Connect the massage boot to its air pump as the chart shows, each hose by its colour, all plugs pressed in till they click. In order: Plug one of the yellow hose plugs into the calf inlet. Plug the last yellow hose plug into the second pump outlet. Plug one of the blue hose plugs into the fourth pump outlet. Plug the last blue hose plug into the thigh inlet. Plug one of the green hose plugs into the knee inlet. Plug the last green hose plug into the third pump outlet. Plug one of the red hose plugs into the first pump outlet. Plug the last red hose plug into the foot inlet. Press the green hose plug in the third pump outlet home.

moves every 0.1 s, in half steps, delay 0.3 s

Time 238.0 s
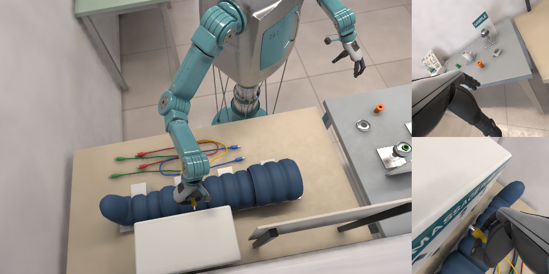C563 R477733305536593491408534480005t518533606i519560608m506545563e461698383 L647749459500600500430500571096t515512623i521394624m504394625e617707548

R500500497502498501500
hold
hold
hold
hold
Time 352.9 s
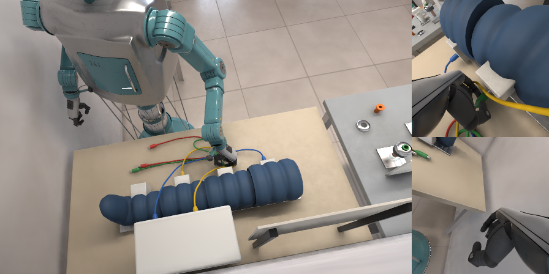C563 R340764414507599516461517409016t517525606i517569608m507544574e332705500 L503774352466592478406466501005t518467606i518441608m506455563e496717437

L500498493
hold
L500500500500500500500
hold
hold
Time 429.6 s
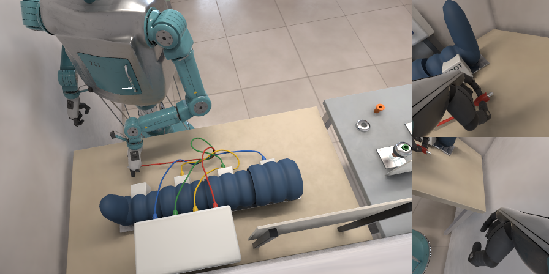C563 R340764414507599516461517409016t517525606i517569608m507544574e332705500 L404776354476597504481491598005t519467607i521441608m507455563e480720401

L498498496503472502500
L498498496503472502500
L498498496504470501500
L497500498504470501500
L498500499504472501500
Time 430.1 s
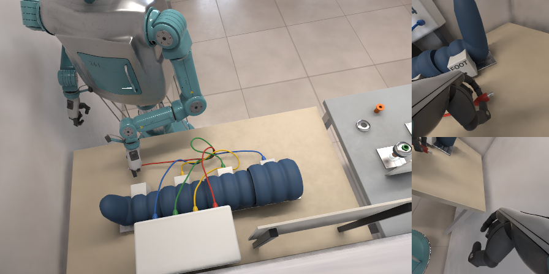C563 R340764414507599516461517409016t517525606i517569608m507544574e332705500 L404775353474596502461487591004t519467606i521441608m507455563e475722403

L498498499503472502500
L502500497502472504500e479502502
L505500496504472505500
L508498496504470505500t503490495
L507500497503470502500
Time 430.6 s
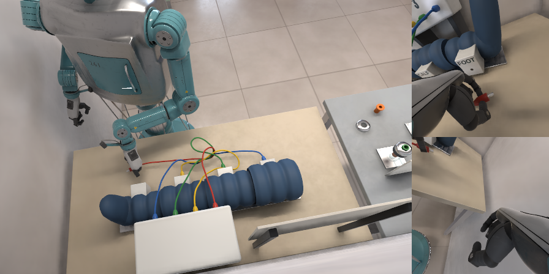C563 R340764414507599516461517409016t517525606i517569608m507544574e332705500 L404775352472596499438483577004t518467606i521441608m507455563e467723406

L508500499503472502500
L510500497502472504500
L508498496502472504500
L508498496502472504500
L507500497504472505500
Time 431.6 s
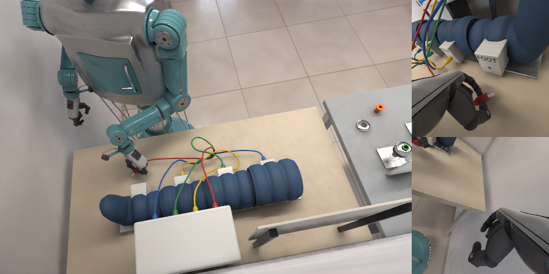C563 R340764414507599516461517409016t517525606i517569608m507544574e332705500 L408775350467594488410473534004t519467606i521441608m507455563e457724410

L507498490500470503500e491496489
L510500490500470503500e498494479
L511502488500472503500e502494477
L509500487500472503500e500494476
L507500490500474503500
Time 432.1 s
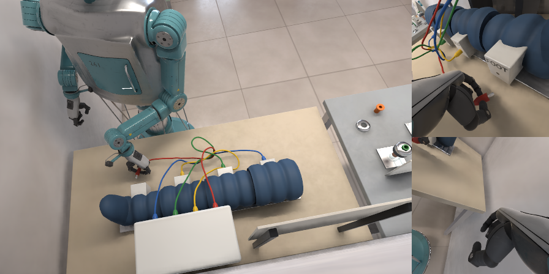C563 R340764414507599516461517409016t517525606i517569608m507544574e332705500 L410774347468593480405469509004t519467606i521441608m507455563e454723408

L504498491500478503500
L505500493500484503500e496498492
L502500497502490501500
hold
L498500499500498500500t503490495i499512494
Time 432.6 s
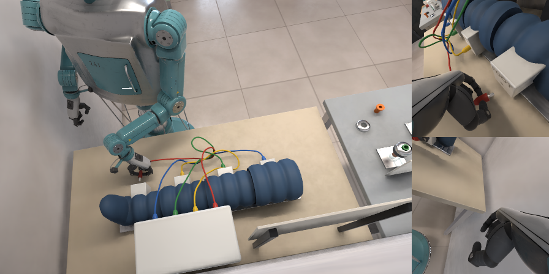C563 R340764414507599516461517409016t517525606i517569608m507544574e332705500 L412774344471592474407467486004t519467606i521441608m507455563e453722404

hold
L500500500
Lt503490495i502510495
hold
hold
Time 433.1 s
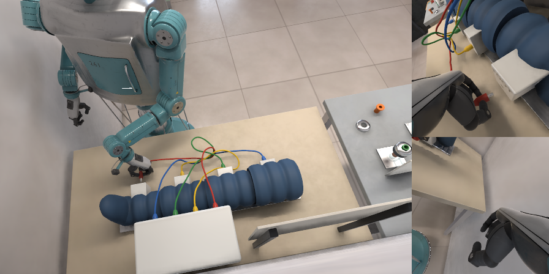C563 R340764414507599516461517409016t517525606i517569608m507544574e332705500 L413775344472592472408466481004t520467606i518441608m507455563e453722403

hold
hold
hold
hold
hold
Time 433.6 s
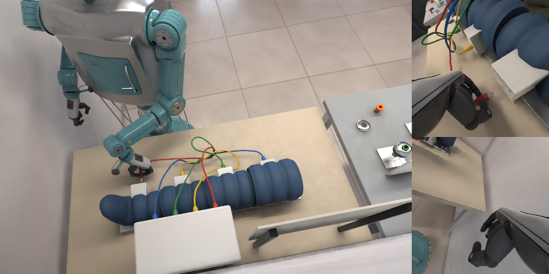C563 R340764414507599516461517409016t517525606i517569608m507544574e332705500 L413775344472592473408466482004t521467606i518441608m507455563e453722403

hold
Lt501491495
hold
hold
hold
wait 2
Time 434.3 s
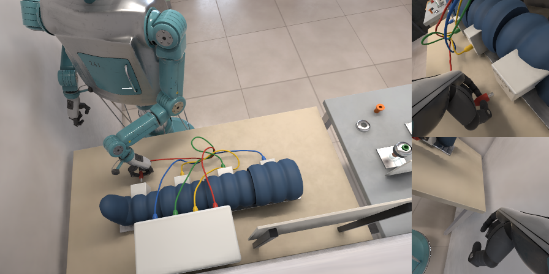C563 R340764414507599516461517409016t517525606i517569608m507544574e332705500 L413775344472592473408466482004t521467606i518441608m507455563e453722403

hold
L500500497497500500500
L501500496493498500500
L502500497491498499500t500491495i502511494
L502498494490498497500
L501498491490496497500
L501500491488496496500e507500497
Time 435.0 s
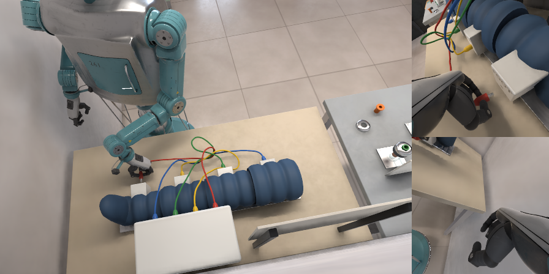C563 R340764414507599516461517409016t517525606i517569608m507544574e332705500 L413775343472591470408466482004t521467606i518441608m507455563e453722404

L500500493488498496500
L502500494490498497500
L501500496491498499500
L501500496493498500500
L500500497496498499500
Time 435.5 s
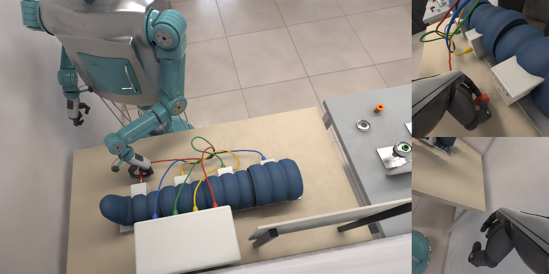C563 R340764414507599516461517409016t517525606i517569608m507544574e332705500 L413774341475588460407466484004t520467606i518441608m507455563e454722404

hold
hold
L498498499
L499496494500498500500t499491496
L499496492500496500500
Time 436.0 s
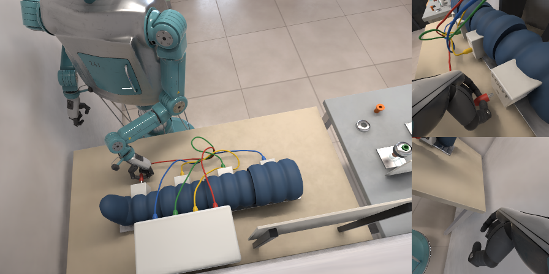C563 R340764414507599516461517409016t517525606i517569608m507544574e332705500 L414774340476586456407466484004t520467606i518441608m507455563e455723404

L500498490
L501498491
L502500494
hold
L501500496
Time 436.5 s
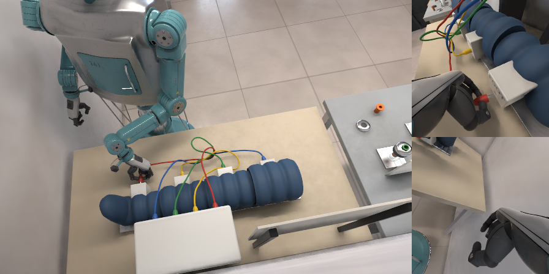C563 R340764414507599516461517409016t517525606i517569608m507544574e332705500 L414773338477586455408466483004t518467606i518441609m507455563e454722403

L501500496
hold
L501500498
L501500496
hold
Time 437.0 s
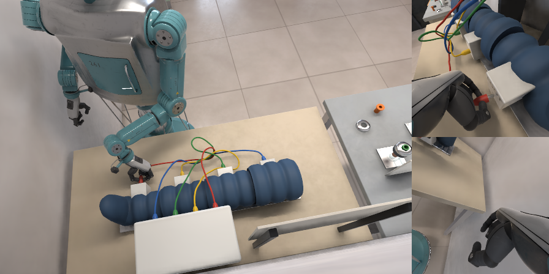C563 R340764414507599516461517409016t517525606i517569608m507544574e332705500 L414773337477586455408466483004t518467606i518441609m507455563e454722403

L500500497
L501500496
hold
L499500494
L499500494
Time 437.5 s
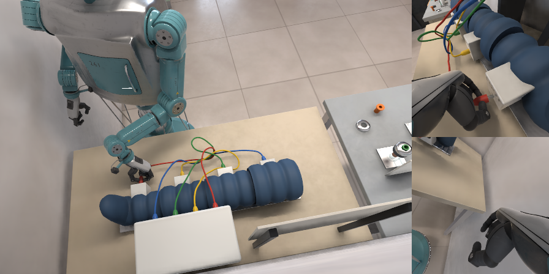C563 R340764414507599516461517409016t517525606i517569608m507544574e332705500 L414773337477586455408466483004t518467606i518441609m507455563e454722402

L500500493
L500500500
hold
hold
hold
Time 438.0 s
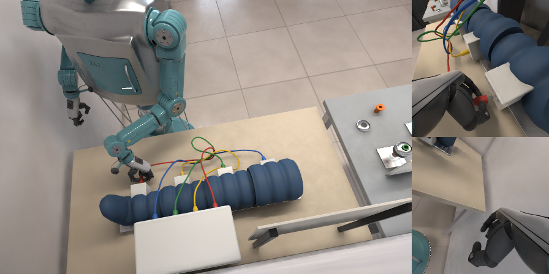C563 R340764414507599516461517409016t517525606i517569608m507544574e332705500 L414773336477586455408466483004t517467606i518440609m507455563e454722402

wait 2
L499500502498496499500
L498500503497494500500
L499500504496492499500
L500500503494490498500e500500497
L499500502492488497500
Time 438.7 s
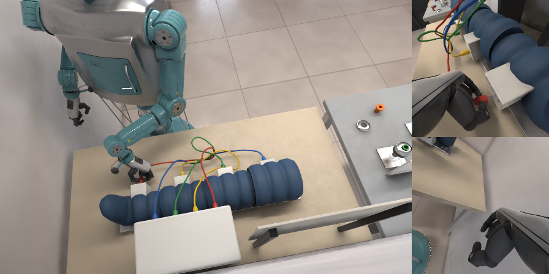C563 R340764414507599516461517409016t517525606i517569608m507544574e332705500 L414773336477586454408466482004t517467606i518441609m507455563e453722402

L499500502491486499500e499496492
L499502502494488498500
L500502500494490498500
L497500500496492499500
L497500500
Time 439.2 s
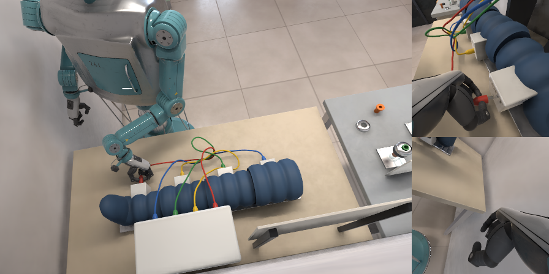C563 R340764414507599516461517409016t517525606i517569608m507544574e332705500 L414773337483583447409466476004t518467606i518441609m507455563e453722402

L500500500498498499500
L500500500
hold
hold
hold
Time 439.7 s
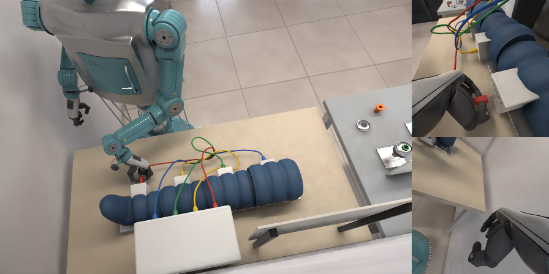C563 R340764414507599516461517409016t517525606i517569608m507544574e332705500 L414773337486581444410466472004t518467606i518441609m507455563e451721402

hold
L501498498
hold
L500498500
hold
L500500497
L501500496
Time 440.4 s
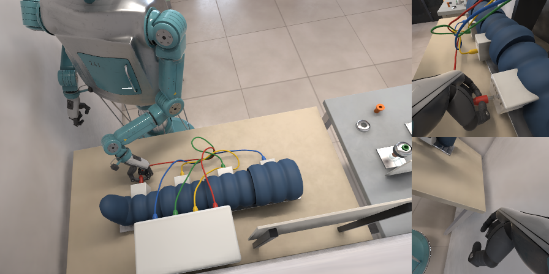C563 R340764414507599516461517409016t517525606i517569608m507544574e332705500 L414773337487581443410466472004t518467606i518441609m507455563e452721402

L501500496
L501500496
hold
L498500496
L499500494
L501500496
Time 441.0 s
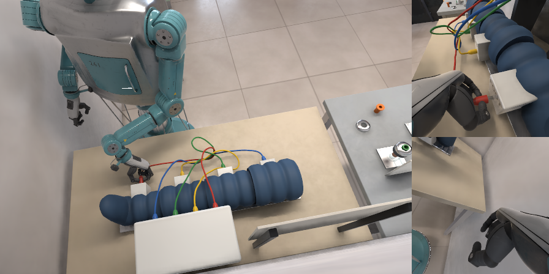C563 R340764414507599516461517409016t517525606i517569608m507544574e332705500 L415773336487581443410466472004t518467606i518441609m507455563e451721401

L500500500
hold
hold
hold
hold
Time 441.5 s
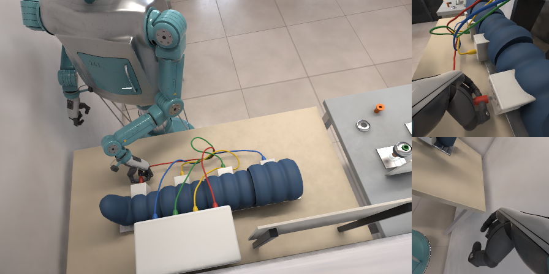C563 R340764414507599516461517409016t517525606i517569608m507544574e332705500 L415773335487581443410466472004t518467606i518441609m507455563e451721401

hold
Lt503491495i503512493
L500502497503500500500t503486493i504516490
L501502496504500501500t503486492i503517489e502496487
L501500491506498502500
L503500492509498501500
L503502492509500501500
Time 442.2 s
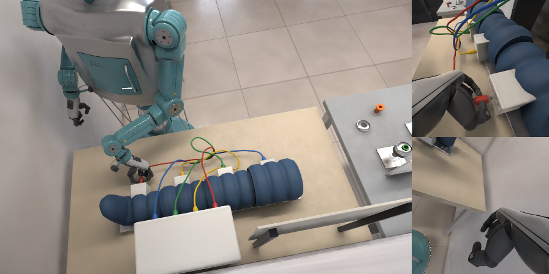C563 R340764414507599516461517409016t517525606i517569608m507544574e332705500 L415773335487582444410466472005t518467606i519441609m507455563e451721401

L503502490507500500500e503494482
L503502490507498500500
L503502492506498502500
L504502491506500502500
L505502489507500500500
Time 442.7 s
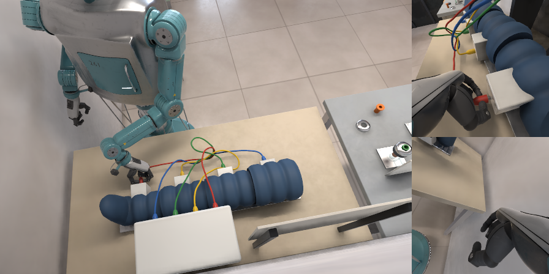C563 R340764414507599516461517409016t517525606i517569608m507544574e332705500 L414773335486585449411467470004t518467606i519441608m507455563e451720398

L504502488507498500500
L505502486509498501500
hold
L504502488
hold
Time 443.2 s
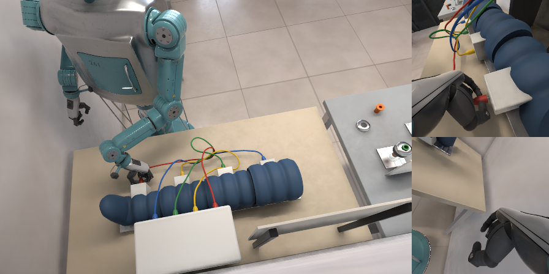C563 R340764415507599516461517409016t517525606i517569608m507544574e332705500 L415773334485588455411468468004t518467606i519440609m507455563e451719396

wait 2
Lt504483491i503520486
L504502483t505482490i504521485
L506502482502498501500
L506502482502496501500e501492481
L507500480i505521486
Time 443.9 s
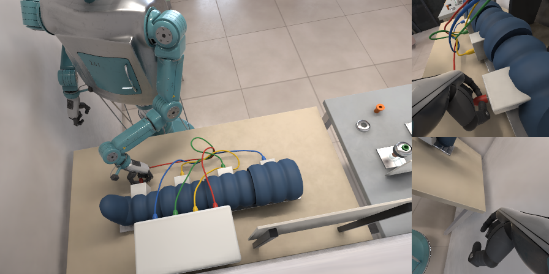C563 R340764415507599516461517409016t517525606i517569608m507544574e332705500 L414773334484589457411468467004t517467606i519440609m507455563e450718395

L507500480501496498500t503481489
L506500477503496500500
L507500480502496501500
L506500482
L504500483
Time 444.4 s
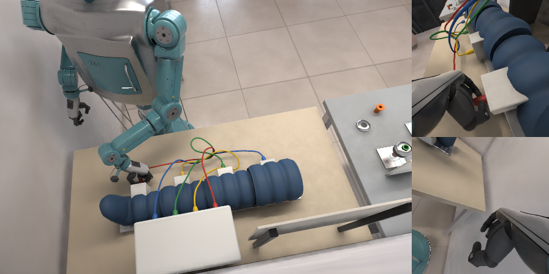C563 R340764415507599516461517409016t517525606i517569608m507544574e332705500 L414773333485590458412469465004t516467605i518440609m507455563e450718393

L505500486503498500500
L505500486
L506500485
hold
hold
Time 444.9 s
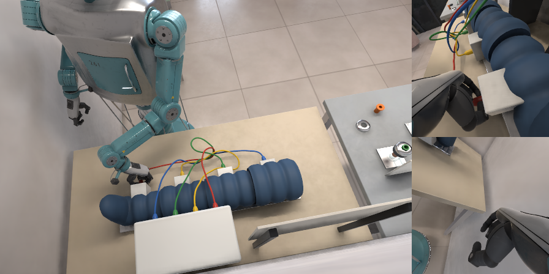C563 R340764415507599516461517409016t517525606i517569608m507544574e332705500 L415773332485590459412469464004t515466605i518440609m507455563e450717392

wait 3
L505500489
L505500493
L504500498
L503500500
L503500502
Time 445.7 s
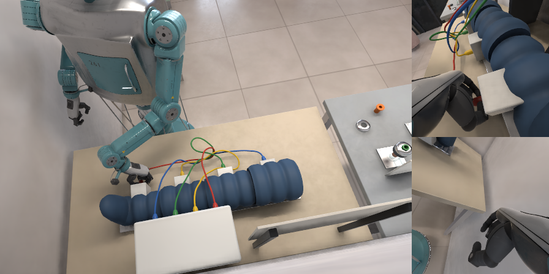C563 R340764414507599516461517409016t517525606i517569608m507544574e332705500 L415773332485590459412469464004t515466605i518440610m507455563e449717392

L502500504
hold
hold
hold
hold
hold
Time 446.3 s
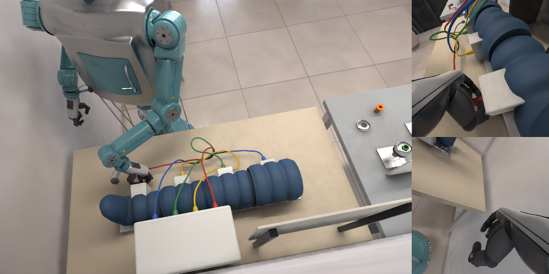C563 R340764414507599516461517409016t517525606i517569608m507544574e332705500 L415773332485590459412469464004t515466606i518440610m507455563e450717392

L502500504
L503500507
L501500508
hold
hold
L500500507
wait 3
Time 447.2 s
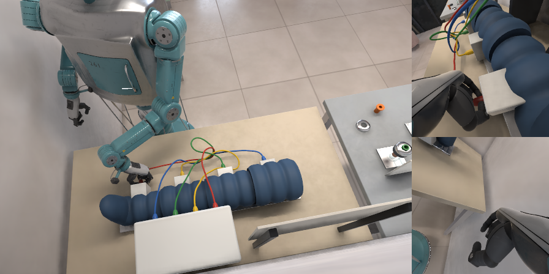C563 R340764414507599516461517409016t517525606i517569608m507544574e332705500 L415773332485590459412469464004t516467606i518440610m507455563e450717393

L501502506t503490495i503512493
Lt499500500i500501500
Lt500501500i500499500
L500500503t500502500i499498500
Lt500503500i499498499
Lt500504501i499498499
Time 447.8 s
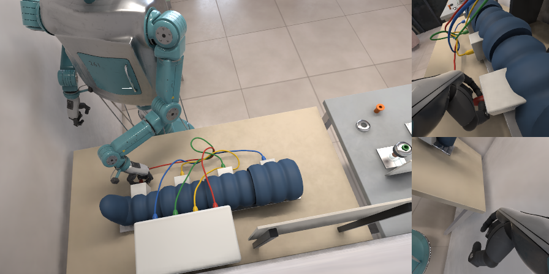C563 R340764414507599516461517409016t517525606i517569608m507544574e332705500 L415773333485590459412469464004t517467607i520440610m507455563e450717393

Lt499508500i498491498m500501504
Lt500505500m500501506
Li499494498
Li500500499m499500506
Li500502500m499500506
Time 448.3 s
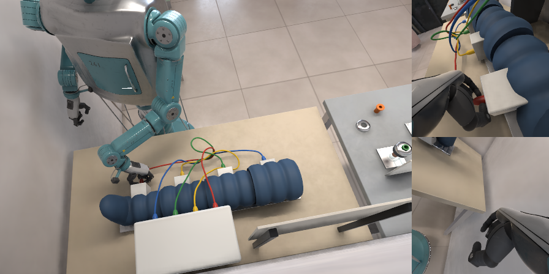C563 R340764414507599516461517409016t517525606i517569608m507544574e332705500 L415773333485590459412469463012t516472607i517435609m507455564e450717393

hold
hold
hold
L499498502t501500500
L500494503
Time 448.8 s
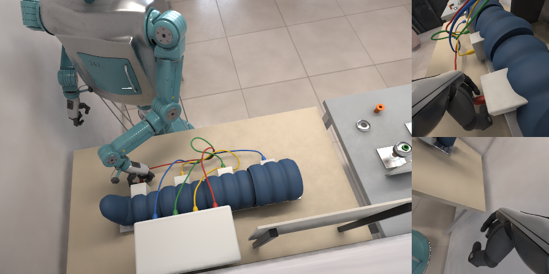C563 R340764414507599516461517409016t517525606i517569608m507544574e332705500 L415773333485590459412469463017t516475607i517431608m506456573e450717393

L501486508
L504482512
L506478516e517506504
L504474518500502500500
L504474515
L504478512
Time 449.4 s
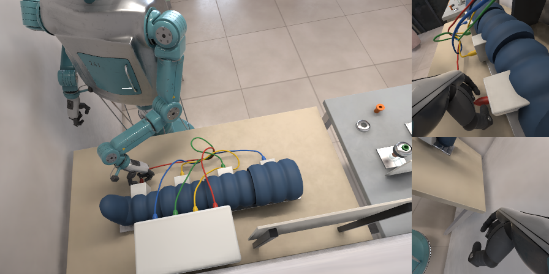C563 R340764414507599516461517409016t517525606i517569608m507544574e332705500 L415770335485590459412469463016t517475607i517431608m506456574e451718394

L503484510
L501490506
L500496503
hold
hold
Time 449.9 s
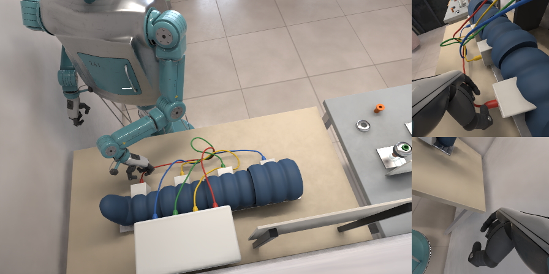C563 R340764414507599516461517409016t517525606i517569608m507544574e332705500 L416764338485590459412469464016t517475607i517431608m506456574e454719395

hold
R500494500e506494502 L498494499e498494503
R500484500e515486503 L498484499e496482502
R500472500e518476503 L498474499e499470502
R500464500e518468503 L501464498e499460502
R500454500e517462504 L500454500e500456503
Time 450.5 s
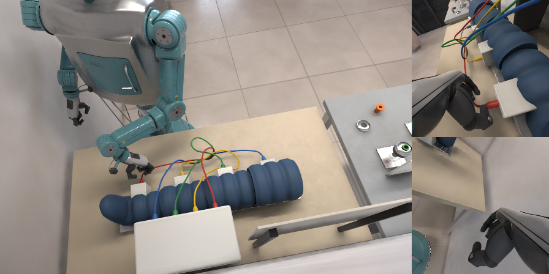C563 R340764414507599516461517409016t517525606i517569608m507544574e333704501 L416763339485590459412469464016t517475607i517431608m506456574e453719396

R500446500e515462503 L500446500e499454502
R500448500e513462502 L500448500e500456500
R500456500e510462503 L500454500e500456500
R502460501e509462501 L500458500500500500500e500456503
R500462500e509462501 L500462500e500456503
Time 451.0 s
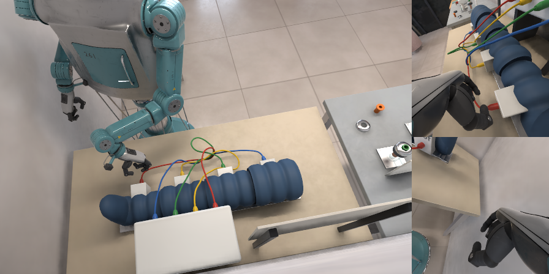C563 R340751414507599516461517409016t517525606i517569608m507544574e337696501 L416751338485590459412469464016t517475607i517431608m506456574e453709396

R500460500e509462501 L500460500e500456503
R500456500e507460500 L500458500e499456502
R500454500e507460500 L500456500e499456502
R500460500e507460500 L500460500e502456501
R500460500e507460500 L500460500e500456500
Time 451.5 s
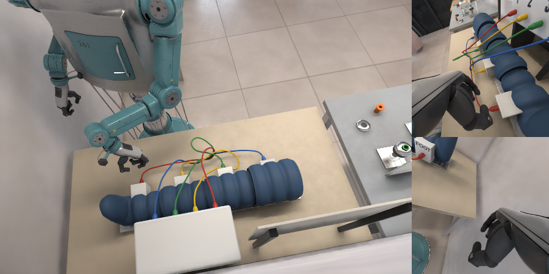C563 R340741414507599516461517409016t517525606i517569608m507544574e340686502 L416741338485590459412469464016t517475607i517431608m506456574e453697396

R500456500e507460500 L500456500e500456500
R500456500e509460501 L500458500e499458502
R500460500e507460500 L500460500e499458502
R500460500e507460500 L500460500e500458500
R500460500e510460500 L500460500e500458500
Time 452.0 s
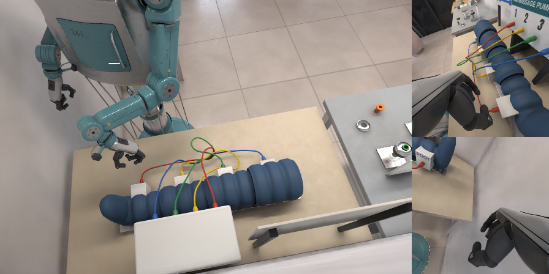C563 R340728414507599516461517409016t517525606i517569608m507544574e341675502 L416728338485590459412469464016t517475607i517431608m506456574e453685396

R500460500e510460500 L500460500e500458500
R500462500e510460500 L500462500e500458500
R500470500e510460500 L500470500e500458503
R500480500e512470501 L500480500e500470503
hold
